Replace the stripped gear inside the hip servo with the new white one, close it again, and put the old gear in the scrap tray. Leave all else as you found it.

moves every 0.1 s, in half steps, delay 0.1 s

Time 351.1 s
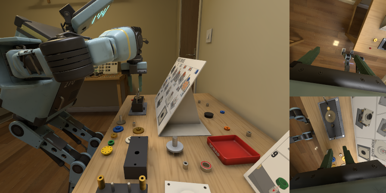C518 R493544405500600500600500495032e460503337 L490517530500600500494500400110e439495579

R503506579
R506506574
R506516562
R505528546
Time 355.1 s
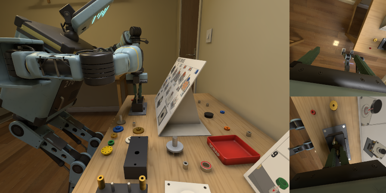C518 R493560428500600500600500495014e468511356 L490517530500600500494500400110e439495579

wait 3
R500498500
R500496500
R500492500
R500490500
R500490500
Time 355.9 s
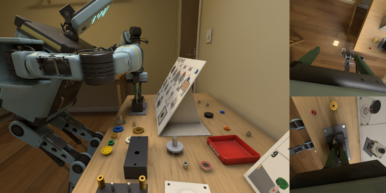C518 R493559428500600500600500495014e469511356 L490517530500600500494500400110e439495579

R500490502
R500488502
R500488500
R500488500
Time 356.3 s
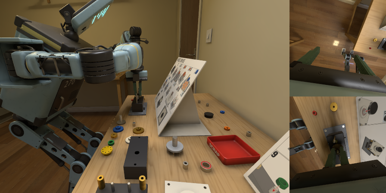C518 R493557429500600500600500495014e469510356 L490517530500600500494500400110e439495579

R500488500
R500488500
R500490500
R500490500e500486498
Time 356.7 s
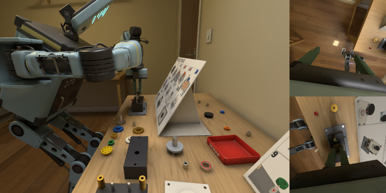C518 R493554429500600500600500495014e469508356 L490517530500600500494500400110e439495579

R500488498
R500486498
R500488500
R502490500
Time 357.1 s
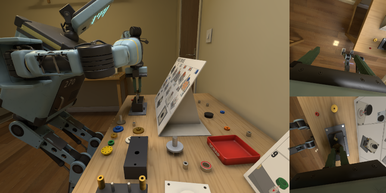C518 R493552428500600500600500495014e469506356 L489517530500600500494500400110e439495579

R500490500
R500492500
hold
hold
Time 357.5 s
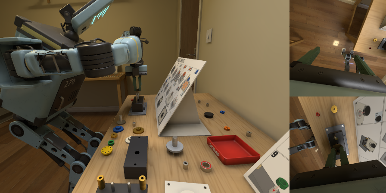C518 R493550428500600500600500495014e469505356 L490517530500600500494500400110e439495579

R498490498
R497480494
R496472489
R494472479
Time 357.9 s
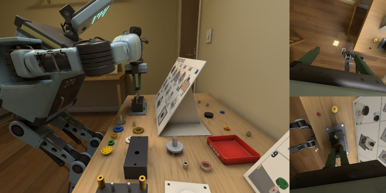C518 R493546427500600500600500495014e468503355 L490517530500600500494500400110e439495579

R490478467
R488486459
R488492449
R487498441
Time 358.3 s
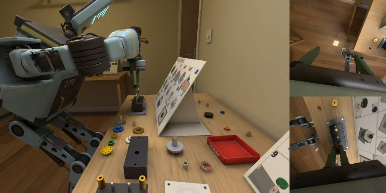C518 R491543420500600500600500495014e466502350 L490517530500600500494500400110e439495579

R482500436
R479502433
R480500428
R481498424
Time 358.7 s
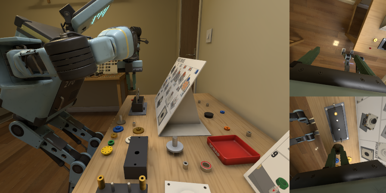C518 R487543406500600500600500495014e460503337 L490517530500600500494500400110e439495579

R481500422
R481504422e443500437
R480504418
R477506413
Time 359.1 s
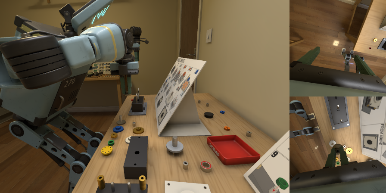C518 R483543389500600500600500495014e449504324 L490517530500600500494500400110e439495579

R479510412
R482510414
R484512414
R483514412
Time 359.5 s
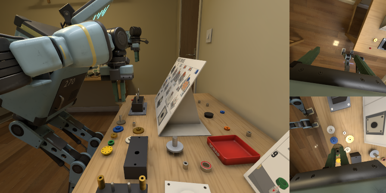C518 R479545370500600500600500495014e434505311 L490517530500600500494500400110e439495579

R484514414
R484514416
R485514419
R485516421
